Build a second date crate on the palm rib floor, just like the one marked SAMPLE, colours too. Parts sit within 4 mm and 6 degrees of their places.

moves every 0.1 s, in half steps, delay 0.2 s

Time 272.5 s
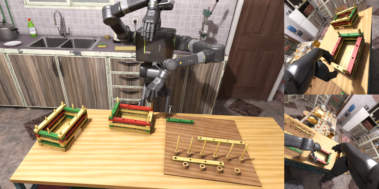C533 R516577525500600501474501403096t515488623i521606624m504606625r487607622l472604602e451558569 L520658485497600498572503569034t515478624i524429625m506429625r490460566l479461559e615600525

L596518495501444498500e550508531
L588528495502446496500e535510524
L579548495502452496500e529518519
Re502506501 L571568497503464499500e527530518
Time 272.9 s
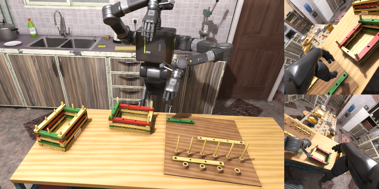C533 R516577525500600501474501403096t515488623i521606624m504606625r487607622l472604602e451557568 L543660483498600499540501592034t515478624i524429625m506429625r490460566l479461559e628601533

L557588499500480500500e523536517
L541606501501492498500
L521594503
L508568501
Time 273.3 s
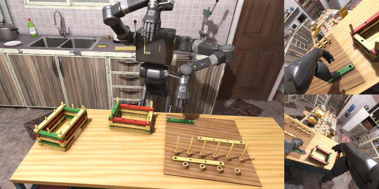C533 R516577525500600501474501403096t515488623i521606624m504606625r487607622l472604602e451558569 L558673482499600500515500599034t515478624i524429625m506429625r490460566l479461559e634606537

L499532502
hold
hold
hold
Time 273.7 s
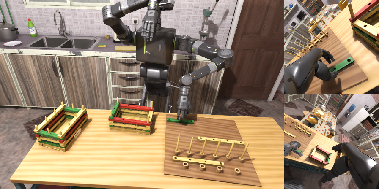C533 R516577525500600501474501403096t515488623i521606624m504606625r487607622l472604602e451558569 L561689482500600501514499599034t515478624i524429625m506429625r490460566l479461559e633613536

hold
L499498502
hold
L497498501
hold
